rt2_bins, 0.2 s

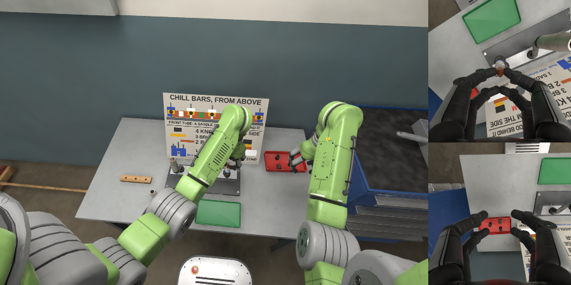R 464 -282 1041, 0 0 -100, -1 100 0, 39, tips 18 -27 146, 18 28 146, -18 28 147, -18 -27 146. L 493 -26 982, 0 0 -100, 45 89 0, 9, tips 19 13 146, 18 -12 146, -18 -6 143, -18 7 144. Base. Head 5 55. Camera 106 5 1666, 57 5 -82, 9 -100 0

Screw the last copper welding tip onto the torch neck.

0 128 128 128 128 128 128 176 128 128 128 128 128 128 128 128 128 128 128 128 127 126 127 128 128 96 255 128 128 128 128 128 128 128 128 128 128 128 128 128 128 128 128 128
